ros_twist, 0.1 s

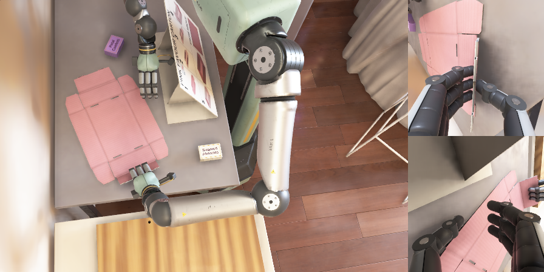R 308 -58 50, 24 63 -74, 38 64 67, 37, tips 0 -28 145, 23 26 147, 0 26 147, -23 26 147. L 467 213 37, -1 -70 -71, 1 71 -70, 0, tips 0 6 141, 23 -9 145, 0 -9 145, -23 -8 145. Base. Camera 534 605 1285, -24 -31 -92, -89 45 8

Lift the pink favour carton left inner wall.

right_twist: {linear: {x: -0.001, y: 0.002, z: -0.024}, angular: {x: 0.00, y: 0.00, z: 0.00}}
right_gripper: {position: 0.037}
right_thumb: {thumb_x: 0.000, thumb_y: 0.000, thumb_z: 0.000}
right_index: {index_x: 0.000, index_y: 0.000, index_z: 0.000}
right_middle: {middle_x: 0.000, middle_y: 0.000, middle_z: 0.000}
right_ring: {ring_x: 0.000, ring_y: 0.000, ring_z: 0.000}
left_twist: {linear: {x: -0.001, y: -0.007, z: 0.063}, angular: {x: -0.02, y: 0.35, z: 0.01}}
left_gripper: {position: 0.000}
left_thumb: {thumb_x: 0.000, thumb_y: 0.000, thumb_z: 0.000}
left_index: {index_x: 0.000, index_y: 0.000, index_z: 0.000}
left_middle: {middle_x: 0.000, middle_y: 0.000, middle_z: 0.000}
left_ring: {ring_x: 0.000, ring_y: 0.000, ring_z: 0.000}
cmd_vel: {linear: {x: 0.000, y: 0.000}, angular: {z: 0.00}}
